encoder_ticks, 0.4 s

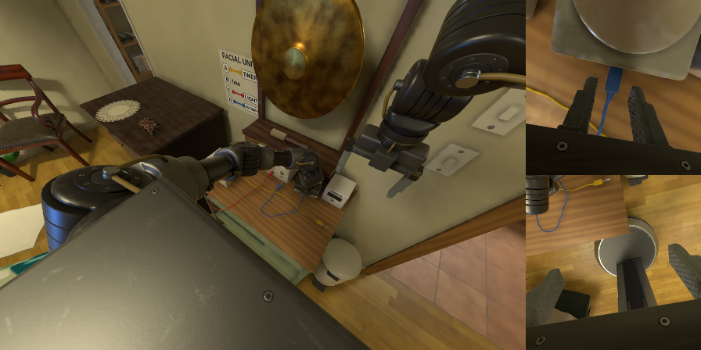R joints 119 0 -99 97 -77 28 -172, 457 9 466, 0 0 -100, 0 -100 0, 110. L joints 56 16 -75 61 -62 -42 131, 613 169 61, 28 6 -96, 23 -97 0, 34. Torso joints 888. Base. Camera 110 46 797, 49 38 -78, 61 -79 0
3405,2045,923,3152,1170,2367,93,110,2684,2227,1191,2738,1348,1571,3543,34,888,0,0,2048

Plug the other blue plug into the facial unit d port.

3405,2045,923,3152,1170,2366,93,110,2679,2248,1206,2815,1307,1533,3597,34,888,0,0,2048
